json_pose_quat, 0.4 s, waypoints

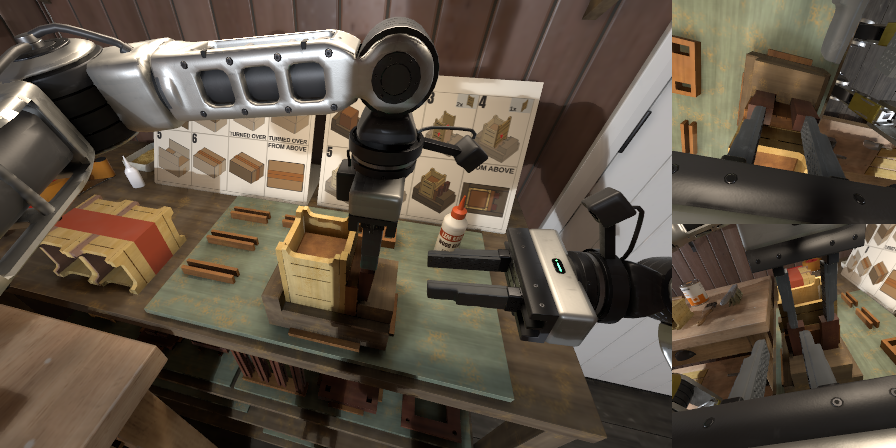R 343 -42 176, 0 98 -18, 100 0 1, 33. L 380 37 162, 0 0 -100, -100 -1 0, 38. Base. Head 14 42. Camera 120 20 431, 72 18 -67, 24 -97 0
{"right": {"position": [0.343, -0.042, 0.176], "rotation": [0.450, -0.540, -0.547, -0.455], "gripper": 0.033}, "left": {"position": [0.380, 0.037, 0.162], "rotation": [0.001, -0.710, 0.704, 0.001], "gripper": 0.038}, "base": [0.000, 0.000, 0.000], "head": [0.244, 0.732]}

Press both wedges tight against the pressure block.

{"right": {"position": [0.344, -0.042, 0.175], "rotation": [0.451, -0.540, -0.547, -0.454]}, "left": {"position": [0.381, 0.037, 0.172], "rotation": [-0.001, -0.710, 0.704, 0.001]}}
